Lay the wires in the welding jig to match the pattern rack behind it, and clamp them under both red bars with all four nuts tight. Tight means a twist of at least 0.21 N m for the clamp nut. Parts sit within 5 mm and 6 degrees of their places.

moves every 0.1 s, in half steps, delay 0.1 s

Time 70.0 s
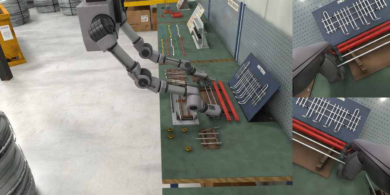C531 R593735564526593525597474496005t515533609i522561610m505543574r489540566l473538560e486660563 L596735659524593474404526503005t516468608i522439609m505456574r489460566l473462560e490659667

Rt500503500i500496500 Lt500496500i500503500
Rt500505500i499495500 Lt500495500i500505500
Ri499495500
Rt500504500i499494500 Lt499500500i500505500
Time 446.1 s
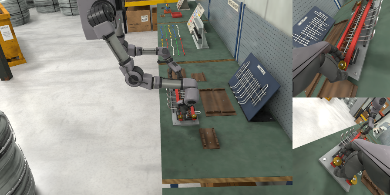C531 R540723555502600501476499597043t516518625i523577626m505575625r489541564l473538558e475649550 L541723672501600500427500568044t514482624i523423625m505424625r489460564l473462558e447655681

Ll500500501
hold
Ll500500501
hold
R497494500499500501500 L500494500500502500500
R490480501498502504500 L503480500501504501500
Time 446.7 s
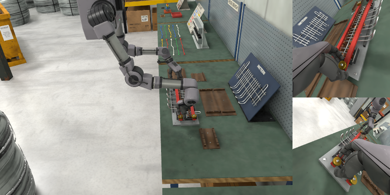C531 R540722555502600501476500597042t515518624i523576625m505575625r489540566l473538559e475649550 L541722672501600500427501568042t515482625i523425625m505424625r489460566l473462560e447655682

R493470501498504504500 L510468499501500501500
R516468499499508501500m500501500 L528468498499486501500
R545476496500512500500 L548476496499472501500
R574486494500518500500 L575486496500456500500
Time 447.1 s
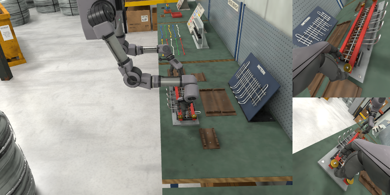C531 R543716555500600500482500598043t515518624i523576625m505575625r489540566l473538559e476649549 L546716672499600500421500561042t515482625i523425625m505424625r489460566l473462560e450656680

R580498492500520500500 L584498493500452500500
R565510494500518500500 L571512494500460500500
R541522497500512500500 L545522496501472499500
R517530501 L518530499
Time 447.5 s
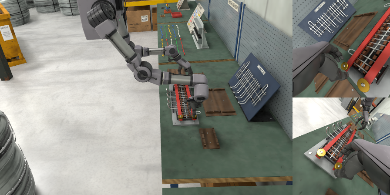C531 R557718554500600500494500600043t515518624i523576625m505576625r489540566l473538559e490641549 L561718671499600499407500536042t515482625i523425625m505424625r489460566l473462560e461655672

R503526500 L503528500
R500514500 L499516501
R500504500
hold
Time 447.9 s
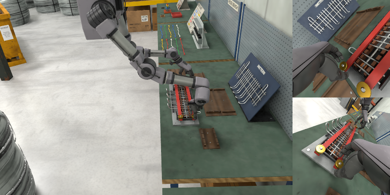C531 R557721554500600500494500600043t515518624i523576625m505576625r489540566l473538559e493638549 L561722671500600500406500535042t515482625i523425625m505424625r489460566l473462560e462655671

hold
hold
R500504500t500501500i500499500m500499500 L500504500t500498499
R500508500t500504500i500496500m500496500 L500508500t500495499i500504500m500504500
Rt500505500i500495500m500495500 Lt500495500i500505500
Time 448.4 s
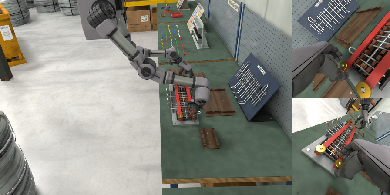C531 R557722554500600500494500600042t515518624i523575625m505575625r489540566l473538559e494638549 L561722671500600500406500535041t515481624i523425625m505424625r489460566l473462560e462655671

Ri500495500m500495500 Lm500504500
Rt500504500i500495500m500495500 Lt500497500i500505500m500504500
Rt500504500i500495500m500495500 Lt500496500i500504500m500504500
Rt500504500i500495500m500495500 Lt500496500i500505500m500504500
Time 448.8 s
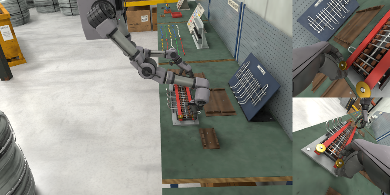C531 R557723554500600500494500600030t515524624i522569625m505569625r489540566l473538559e494638549 L561723671500600500406500535031t515476624i522431625m505430625r489460566l473462560e462655671

Rt500504500i500495500m500495500 Lt500496500i500499500m500504500
Rt500504500i500499500m500501500 Lt500496500i500499500m500504500
Rt500507499i500496499m500497499 Lt500501500m500504501
Rt502524492i499488496m500488495r500500498l500500498 Lt501492498i500506499m500503499
